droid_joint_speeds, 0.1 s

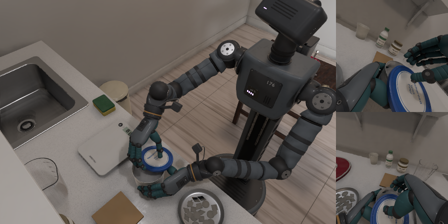R joints 55 24 -23 96 41 -88 44, 570 -107 133, 11 44 -89, 99 -9 8, 53, tips 15 13 125, 21 82 125, 4 80 125, -13 82 122, -27 84 109. L joints 35 5 -39 85 17 -37 85, 578 -108 41, 25 -89 -38, -96 -27 0, 96, tips 15 8 123, 21 -106 123, 4 -102 126, -13 -100 122, -28 -99 105. Torso joints 715. Camera 825 220 822, -47 -47 -74, -70 71 0

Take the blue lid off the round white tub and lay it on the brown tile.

[-0.13, 0.12, 0.04, 0.19, 0.13, 0.11, -0.28, 0.11, 0.000, -0.056, -0.002, 0.000, 0.051, -0.004, 0.000, 0.056, 0.001, 0.000, 0.055, -0.002, -0.002, 0.050, -0.020, 0.00, 0.00, 0.00, 0.00, 0.00, 0.00, 0.00, 0.14, 0.000, 0.000, 0.000, 0.000, 0.000, 0.000, 0.000, 0.000, 0.000, 0.000, 0.000, 0.000, 0.000, 0.000, 0.000, 0.000]
